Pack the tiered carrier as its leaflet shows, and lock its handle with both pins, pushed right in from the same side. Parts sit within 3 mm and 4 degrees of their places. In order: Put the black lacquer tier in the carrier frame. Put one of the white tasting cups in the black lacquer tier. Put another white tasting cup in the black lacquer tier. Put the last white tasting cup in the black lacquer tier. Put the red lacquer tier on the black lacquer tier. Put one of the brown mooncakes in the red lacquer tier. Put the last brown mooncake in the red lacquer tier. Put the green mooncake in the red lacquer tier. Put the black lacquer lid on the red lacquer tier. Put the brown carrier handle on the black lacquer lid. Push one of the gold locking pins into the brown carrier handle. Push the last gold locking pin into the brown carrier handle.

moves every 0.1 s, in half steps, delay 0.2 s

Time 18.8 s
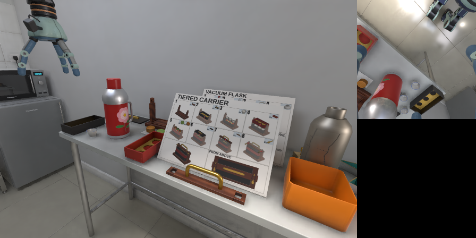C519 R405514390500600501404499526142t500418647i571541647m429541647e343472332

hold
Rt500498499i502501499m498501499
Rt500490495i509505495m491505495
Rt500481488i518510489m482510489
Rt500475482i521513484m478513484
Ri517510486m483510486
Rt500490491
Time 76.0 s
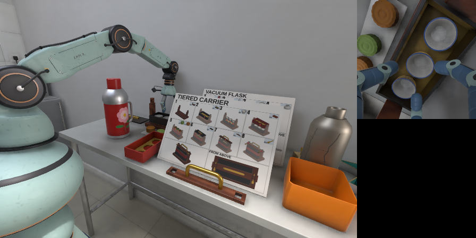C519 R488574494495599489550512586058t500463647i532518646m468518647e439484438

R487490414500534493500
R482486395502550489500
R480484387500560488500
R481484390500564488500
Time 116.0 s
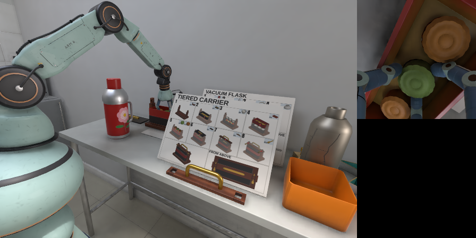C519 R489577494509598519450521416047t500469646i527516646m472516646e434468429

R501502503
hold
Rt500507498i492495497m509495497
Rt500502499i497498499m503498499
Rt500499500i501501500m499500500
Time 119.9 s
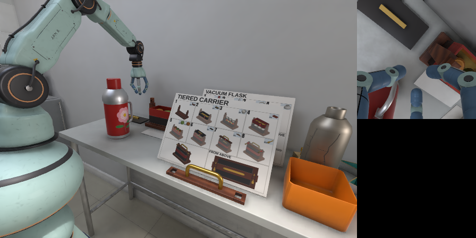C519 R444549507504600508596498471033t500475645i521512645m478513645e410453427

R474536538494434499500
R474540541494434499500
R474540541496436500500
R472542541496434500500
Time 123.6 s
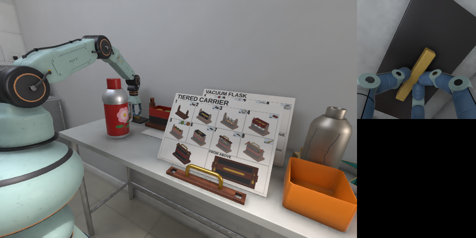C519 R428597529499600501550500586009t500483646i508508643m493507643e409490456

hold
R500494500
R500474500t500516492i498489496m501489496
R501446498
R502414497i500490497m500489497
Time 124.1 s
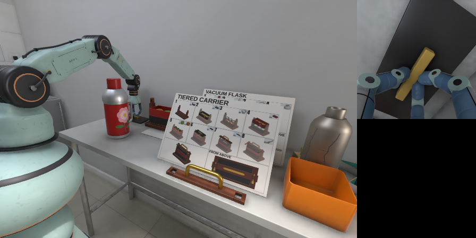C519 R428596529499600501550500586009t500482647i508507643m493507643e409490456

R503388495
R507374492t500515493i492493494m509493494
R510368490
R515370486
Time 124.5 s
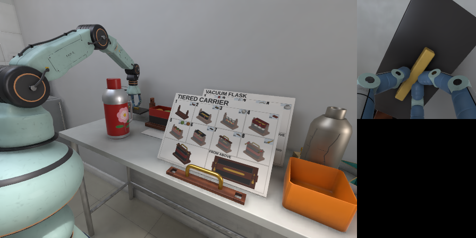C519 R428576529499600501550500586009t500482647i508506643m493506643e408481451

R525374480
R547388470
R572410459
R594438448
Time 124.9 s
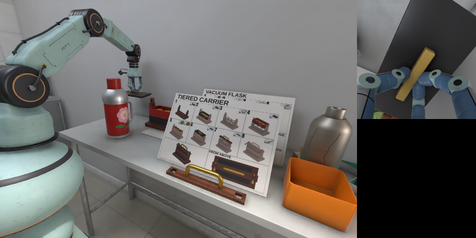C519 R433548525499600501550499587009t500482647i507507643m494507643e408469443

R610464441m507491494
R616486440
R616500440
R616506440
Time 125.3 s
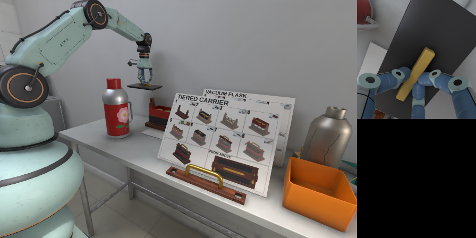C519 R454537514499600501550499587008t500482647i507507643m494507643e415463436

R617510438
R605524445
R591540453
R555556472
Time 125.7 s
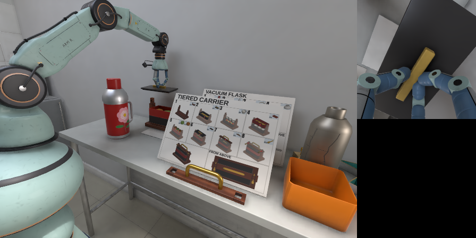C519 R479538501499600501550500587008t500482647i507507643m494507643e427465431

R519556490
R501536498i493491495m506490495
hold
hold
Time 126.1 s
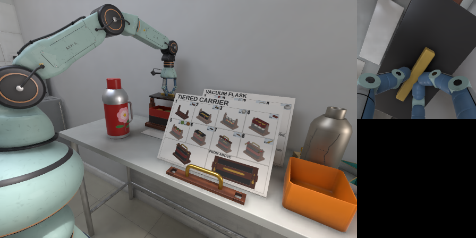C519 R489550495499600501550500587008t500482647i507507643m494507643e434469430

hold
R501502503496500502500
R501506503493498505500i493493494m508492494
R501514503493498505500
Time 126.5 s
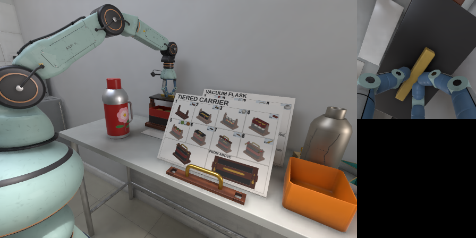C519 R489550495499600501550500586008t500482647i507507643m494507643e434469430

R499518502495500504500
R500524500
R500526500
R500528500
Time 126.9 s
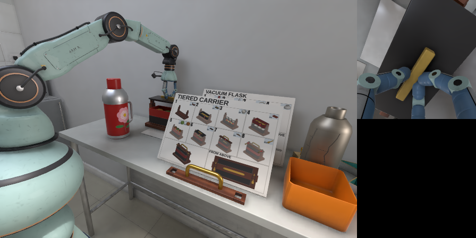C519 R489553496496600496549505587008t500482647i507507643m494507643e436474433

R500524500
R500514500
hold
hold
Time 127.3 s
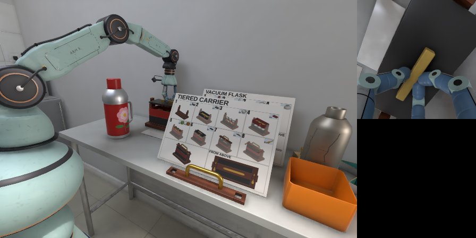C519 R489559496495600496550506587008t500482647i507507643m494507643e437476434

hold
R499500497
R499504497498500499500
R500508500497500498500
R500510500
R500510500
